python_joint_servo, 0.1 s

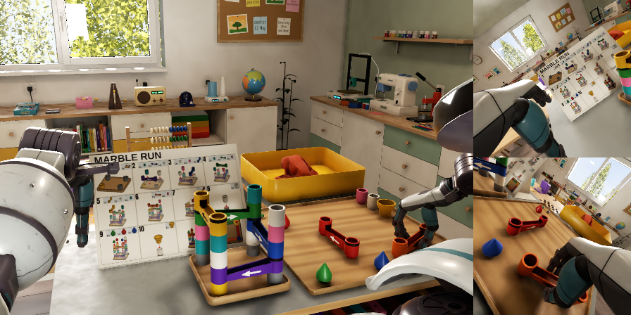R joints 139 90 -105 131 66 -57 38, 605 -387 37, 0 0 -100, 99 17 0, 34, tips 21 30 153, 34 85 154, 9 85 154. L joints 116 74 -62 101 81 -60 12, 807 445 205, 20 -6 -98, -94 26 -21, 119, tips 22 14 152, 30 -130 154, 6 -130 154. Torso joints 270. Camera -97 578 604, 83 -47 -29, -49 -87 1
right.servo_j([2.418, 1.569, -1.825, 2.285, 1.156, -0.997, 0.664])
right.gripper.move(0.034)
right.move_thumb(0.021, 0.030, 0.153)
right.move_index(0.034, 0.085, 0.154)
right.move_middle(0.009, 0.085, 0.154)
left.servo_j([2.021, 1.285, -1.081, 1.755, 1.410, -1.043, 0.210])
left.gripper.move(0.119)
left.move_thumb(0.022, 0.014, 0.152)
left.move_index(0.030, -0.130, 0.154)
left.move_middle(0.006, -0.130, 0.154)
torso.move(0.270)

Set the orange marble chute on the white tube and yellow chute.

right.servo_j([2.418, 1.569, -1.826, 2.285, 1.155, -0.996, 0.665])
right.gripper.move(0.033)
right.move_thumb(0.021, 0.031, 0.153)
right.move_index(0.034, 0.084, 0.154)
